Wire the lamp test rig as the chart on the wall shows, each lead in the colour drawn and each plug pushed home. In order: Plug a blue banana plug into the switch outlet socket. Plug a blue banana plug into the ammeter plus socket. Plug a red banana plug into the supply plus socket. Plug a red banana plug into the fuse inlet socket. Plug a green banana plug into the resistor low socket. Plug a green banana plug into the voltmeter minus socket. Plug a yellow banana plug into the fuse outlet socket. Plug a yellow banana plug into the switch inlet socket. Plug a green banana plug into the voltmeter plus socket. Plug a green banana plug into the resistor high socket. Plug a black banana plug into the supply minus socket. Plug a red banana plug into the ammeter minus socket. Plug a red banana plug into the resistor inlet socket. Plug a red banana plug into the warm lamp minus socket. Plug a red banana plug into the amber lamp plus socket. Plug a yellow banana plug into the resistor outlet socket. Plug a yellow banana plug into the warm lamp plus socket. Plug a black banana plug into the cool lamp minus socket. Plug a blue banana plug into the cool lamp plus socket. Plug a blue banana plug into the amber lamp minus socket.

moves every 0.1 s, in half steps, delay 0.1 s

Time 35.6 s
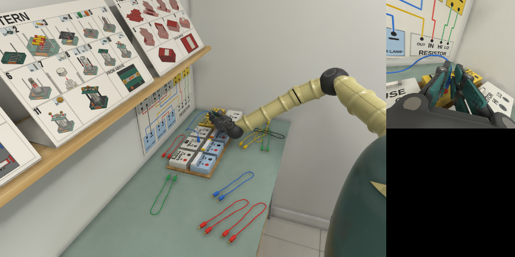C530 R516678594459511590591500542011e640607524

R500514498
R500514498
R500512498
R500514498
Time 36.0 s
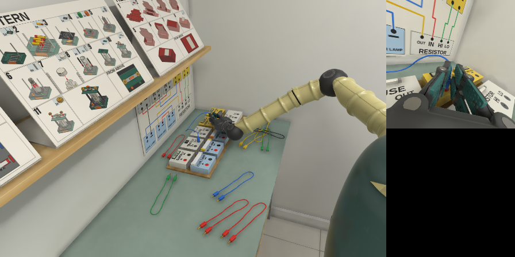C530 R516680594459511590591500542011e639608524

R500516498
R500516498
R502512498
R500500500
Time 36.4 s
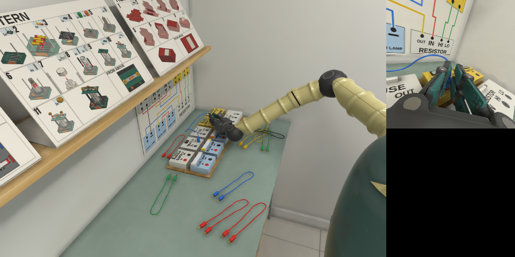C530 R516681594459510590591500542011e639609524

R500500498498500498500
hold
hold
hold
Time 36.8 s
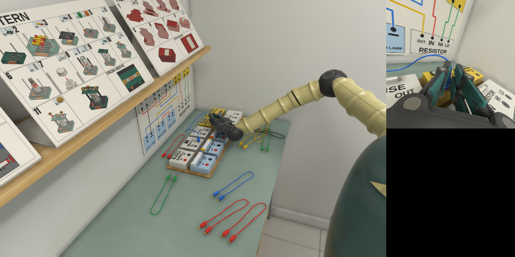C530 R516681594459511590591500542011e639609524

hold
R500500498498500498514
R500500498498500498511
R500500498500500500500
hold
